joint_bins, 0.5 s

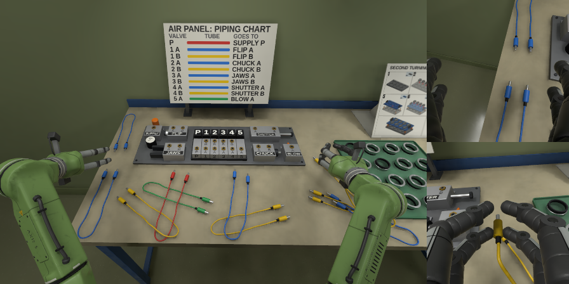R joints 33 -37 69 83 50 -63 75, 573 -391 118, 92 -9 -37, -9 -100 0, 7, tips 18 -12 147, 18 11 147, -18 13 147, -18 -13 147. L joints 34 -29 73 83 46 -95 100, 540 420 121, 75 15 -64, 20 -98 0, 126, tips 18 74 147, 18 -74 147, -18 -74 147, -18 74 147. Torso joints 667. Base. Head 0 46. Camera 113 0 635, 70 0 -72, 0 -100 0

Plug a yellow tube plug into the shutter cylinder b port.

143 114 134 153 142 126 127 14 128 128 128 128 128 128 128 127 128 128 129 128 128 127 130 127 128 128 128 255 128 128 128 128 128 128 128 128 128 128 128 128 127 128 128 128 128 128
